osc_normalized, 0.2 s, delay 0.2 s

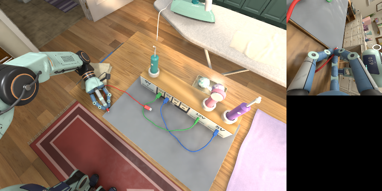R 491 41 24, -41 -79 -45, -87 19 44, 4, tips 0 -11 147, 6 3 145, -10 7 147. Base. Camera 364 -270 661, 37 25 -89, 51 -86 -3

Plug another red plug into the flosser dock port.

[-0.003, 0.006, 0.022, 0.000, 0.000, 0.000, 1.00, 0.000, 0.000, 0.000, 0.000, 0.000, 0.000, 0.000, 0.000, 0.000, 0.000, 0.000, 0.000]
